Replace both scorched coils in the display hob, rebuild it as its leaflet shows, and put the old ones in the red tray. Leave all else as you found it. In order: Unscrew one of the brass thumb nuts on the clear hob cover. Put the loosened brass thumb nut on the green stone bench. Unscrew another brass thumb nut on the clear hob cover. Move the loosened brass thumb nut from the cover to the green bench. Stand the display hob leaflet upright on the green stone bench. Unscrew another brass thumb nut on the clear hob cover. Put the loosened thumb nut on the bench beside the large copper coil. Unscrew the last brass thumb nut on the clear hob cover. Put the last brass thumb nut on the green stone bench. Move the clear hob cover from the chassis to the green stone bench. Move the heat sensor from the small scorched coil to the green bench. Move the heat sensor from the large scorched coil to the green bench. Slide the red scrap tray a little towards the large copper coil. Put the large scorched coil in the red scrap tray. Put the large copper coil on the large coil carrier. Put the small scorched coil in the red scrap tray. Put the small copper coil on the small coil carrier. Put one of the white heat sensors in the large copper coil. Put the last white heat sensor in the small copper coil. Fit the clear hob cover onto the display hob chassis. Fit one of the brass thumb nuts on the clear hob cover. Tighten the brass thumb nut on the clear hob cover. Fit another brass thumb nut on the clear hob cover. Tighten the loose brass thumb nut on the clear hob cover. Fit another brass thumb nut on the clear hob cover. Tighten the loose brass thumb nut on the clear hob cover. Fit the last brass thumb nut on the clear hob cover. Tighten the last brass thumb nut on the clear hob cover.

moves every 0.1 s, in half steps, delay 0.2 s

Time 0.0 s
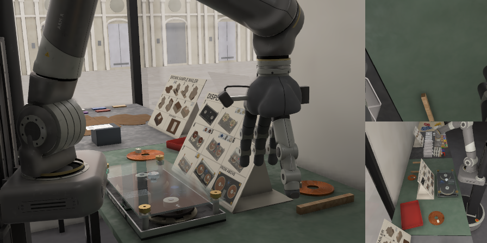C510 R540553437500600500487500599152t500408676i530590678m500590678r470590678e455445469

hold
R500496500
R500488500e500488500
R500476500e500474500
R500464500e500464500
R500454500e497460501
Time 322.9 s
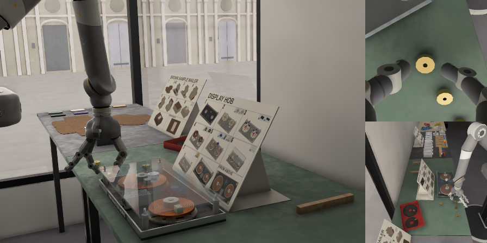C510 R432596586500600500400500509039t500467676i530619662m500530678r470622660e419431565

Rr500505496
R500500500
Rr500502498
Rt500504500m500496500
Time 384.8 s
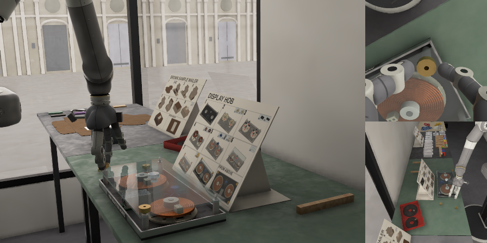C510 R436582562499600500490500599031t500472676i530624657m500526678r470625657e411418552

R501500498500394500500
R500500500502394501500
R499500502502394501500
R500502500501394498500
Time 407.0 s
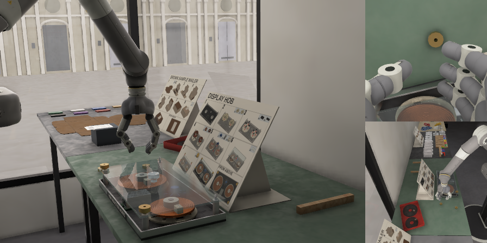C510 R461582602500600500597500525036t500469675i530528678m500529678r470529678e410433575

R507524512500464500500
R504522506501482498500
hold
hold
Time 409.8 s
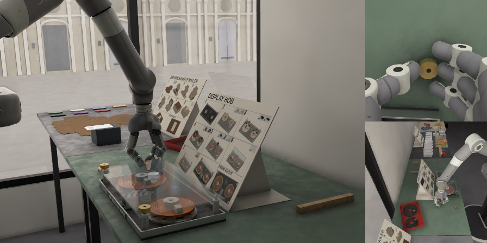C510 R464595606500600500590500543021t500481674i530514675m500525678r470514675e417443580

R513466478500428500500i500499500r500499500
R515470474500412500500
R517472470500402500500
R518474469500398500500
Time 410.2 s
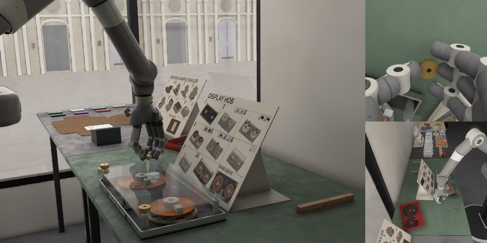C510 R466587602500600500557500582020t500481674i530513675m500525679r470513675e420437571

R518474469500396500500
R518472469499396502500
R518472469499396502500
R518474469500396500500
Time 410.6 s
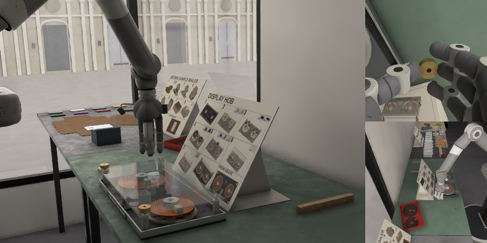C510 R470581595500600500481500598020t500481674i530513675m500525679r470513675e426432557

R518474469500396500500e514488444
R518474469500398500500
R517474470500398500500t500508498m500484495
R518476473500404500500
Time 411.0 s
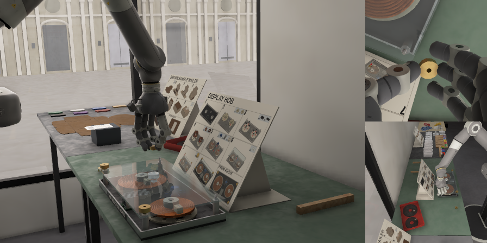C510 R474576588500600500416500554020t500481674i530513675m500525679r470513675e429430544

R514482476500420500500
R510494480500438500500
R506508487500458500500
R503514495500478500500t500510497i500499500m500484495r500499500
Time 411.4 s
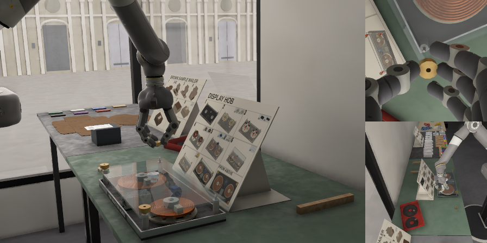C510 R477572582500600501400500490021t500480675i530513675m500524679r470513675e432429533

hold
R500502500
R500500500500500500500
hold
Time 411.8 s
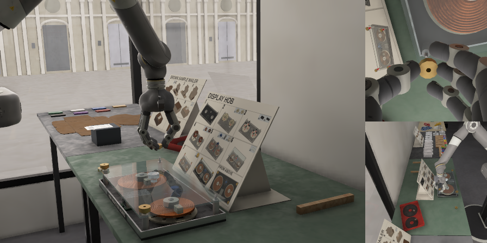C510 R478574582500600501401501484020t500480675i530512675m500524679r470512675e434430533

hold
R504512502496500509500
R506524501495500515500
R508530502496500513500i500499500m500483494r500499500
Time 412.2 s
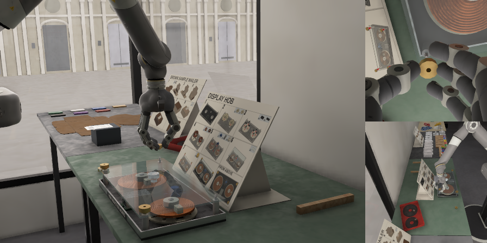C510 R478575582498600499401498484020t500480675i530512675m500524679r470512675e435432533

R504524500496500507500
R500512500
R500504500
R501500498500500500500
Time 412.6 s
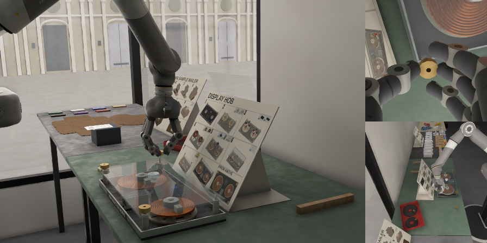C510 R479580582491600497402491484020t500480675i530511675m500524679r470511675e440438534

hold
hold
R500500500
R500502500502500501500
R500506500
